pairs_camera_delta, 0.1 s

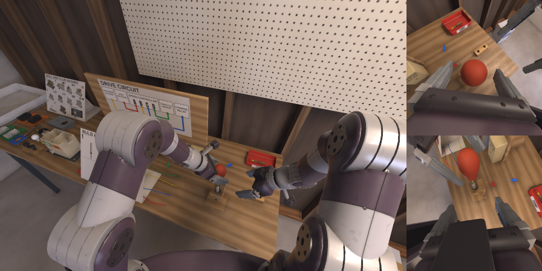R 163 187 672, -53 33 78, 53 -59 61, 94. L 66 148 720, 61 39 69, 34 66 -67, 94. Base. Camera 882, 0 -72 -70

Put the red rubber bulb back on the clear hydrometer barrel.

R: position x=+18 y=+3 z=-13 rotation rx=-0.1 ry=+0.0 rz=-0.1 | L: position x=-28 y=-14 z=-23 rotation rx=-0.1 ry=+0.0 rz=+0.1 | base forward=+0 left=+0 turn_left=+0.0
